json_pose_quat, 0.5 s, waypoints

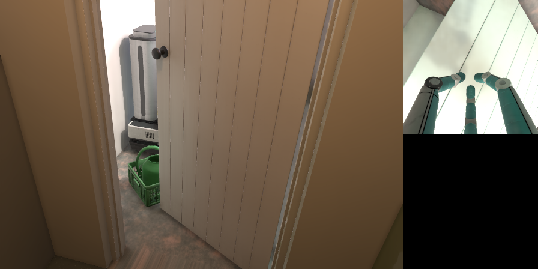R 326 -716 380, -22 -85 -47, 97 -26 1, 21, tips 0 -20 147, 14 8 147, -16 9 147. Camera 750 -2188 1435, -19 84 -50, 97 25 5
{"arm": {"position": [0.326, -0.716, 0.380], "rotation": [0.317, 0.682, 0.521, -0.404], "gripper": 0.021, "thumb": [0.000, -0.020, 0.147], "index": [0.014, 0.008, 0.147], "middle": [-0.016, 0.009, 0.147]}}

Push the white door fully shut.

{"arm": {"position": [0.326, -0.732, 0.386], "rotation": [0.328, 0.665, 0.530, -0.411], "gripper": 0.001, "thumb": [0.000, -0.011, 0.147], "index": [0.004, 0.003, 0.147], "middle": [-0.007, 0.004, 0.147]}}
